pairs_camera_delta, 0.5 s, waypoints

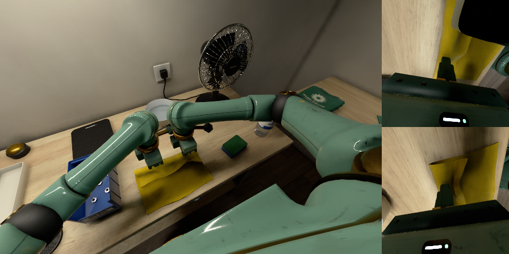R -24 100 579, 0 64 76, 43 69 -58, 0. L -130 133 543, 0 65 76, 43 69 -58, 0. Base. Head -25 50. Camera 556, 0 -64 -77

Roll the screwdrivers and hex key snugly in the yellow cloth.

R: position x=+0 y=+5 z=+6 | L: position x=+0 y=+0 z=+0 | base forward=+0 left=+0 turn_left=+0.0
